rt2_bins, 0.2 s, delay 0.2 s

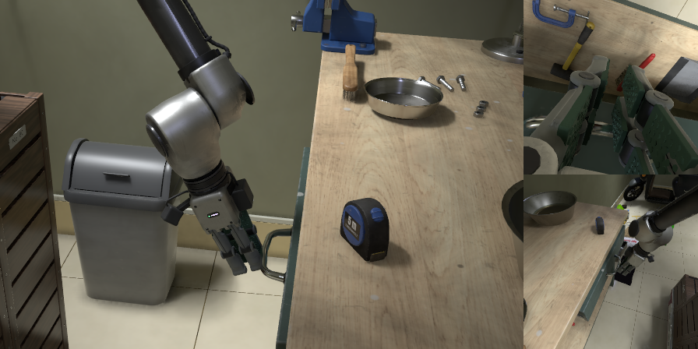R 21 -715 765, 11 -40 -91, 99 5 10, 16. Camera -869 -809 1383, 88 8 -47, 11 -99 5

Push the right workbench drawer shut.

0 128 111 128 123 129 128 220
